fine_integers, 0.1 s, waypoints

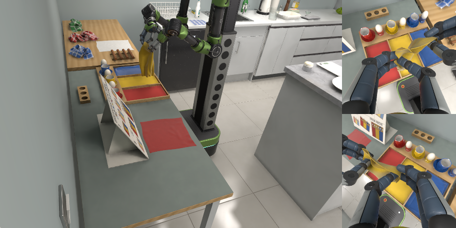R 480 40 1091, 54 46 -71, 64 -76 0, 0, tips 0 -7 146, 12 4 147, -12 5 148. L 463 127 1085, 58 -27 -77, -43 -90 0, 0, tips 0 4 141, 12 -6 144, -12 -8 145. Base. Camera 927 1542 1685, -34 -73 -60, -93 36 8
47980,4037,109084,-25198,-9175,-10380,0,0,-676,14615,1151,352,14682,-1152,549,14836,46265,12698,108519,27569,-6204,9941,0,0,380,14093,1152,-621,14362,-1151,-761,14468,0,0,0

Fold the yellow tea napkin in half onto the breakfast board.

47968,4121,109091,-25177,-9121,-10395,54,0,2140,12890,1152,-1654,13572,-1152,-1872,13461,46342,12939,108517,27630,-6017,9958,0,0,-1025,13293,1152,559,13783,-1152,570,13794,57,-91,-6
